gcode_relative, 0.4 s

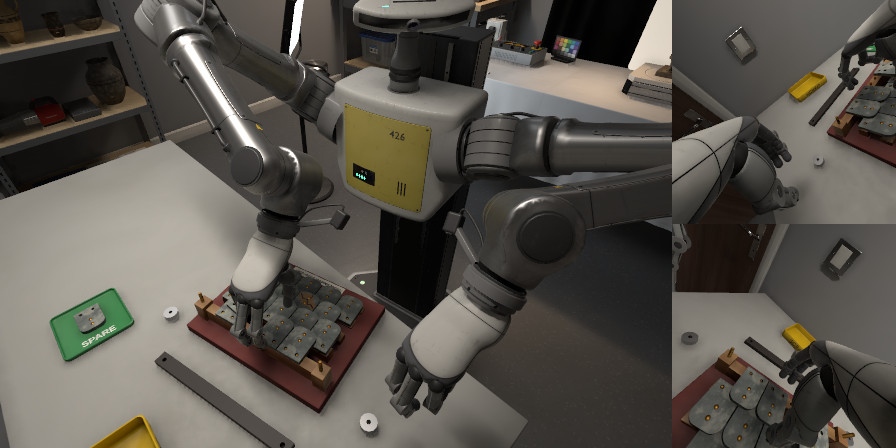R 555 82 82, 0 0 -100, 99 12 0, 66, tips 12 10 134, 26 92 135, 7 92 135, -11 43 71. L 527 330 127, 0 -1 -100, -97 23 0, 35, tips 14 -25 134, 25 -76 135, 7 -77 135, -11 -43 71. Base. Camera 772 408 589, -58 -50 -64, -63 78 -4

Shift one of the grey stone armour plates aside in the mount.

T1 G91 G1 X0.0 Y0.0 Z0.0 A0.0 B0.0 C0.0 S72.5
T1 M100 (thumb) -2.8 -19.7 -0.7
T1 M100 (index) -8.4 20.3 -0.8
T1 M100 (middle) -0.4 -41.5 -49.0
T2 G91 G1 X0.0 Y0.0 Z0.0 A0.0 B0.0 C0.0 S36.0
